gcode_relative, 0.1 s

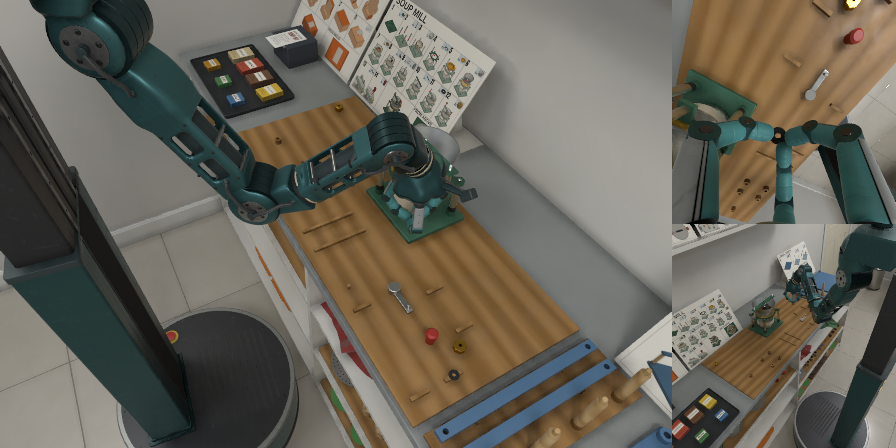R 505 -168 167, 0 0 -100, -99 -14 0, 12, tips 0 -22 137, 9 5 137, -9 5 136. Base. Camera 147 -682 864, 24 61 -76, 93 -36 0

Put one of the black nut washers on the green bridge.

G91 G1 X9.1 Y25.0 Z10.9 A-0.2 B0.0 C3.0 S0.0
